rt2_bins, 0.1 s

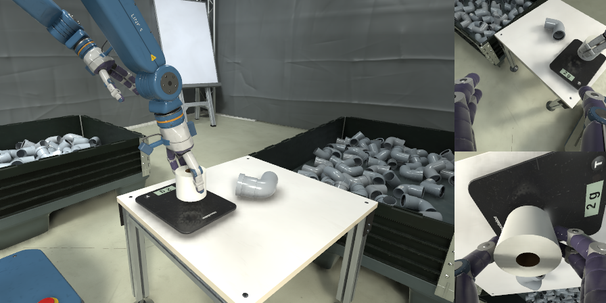R 535 -208 490, 26 -8 -96, 29 96 0, 64, tips 0 -45 146, 12 37 147, -12 36 146. L 579 98 660, 44 -52 -73, -79 -61 -5, 126, tips 0 75 145, 12 -74 147, -12 -74 147. Camera 118 -674 776, 72 61 -33, 65 -76 2

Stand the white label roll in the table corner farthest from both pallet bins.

0 128 128 128 128 128 128 155 128 128 128 128 128 128 128 128 128 128 128 128 128 128 128 0 128 128 128 128 128 128 128 128 128
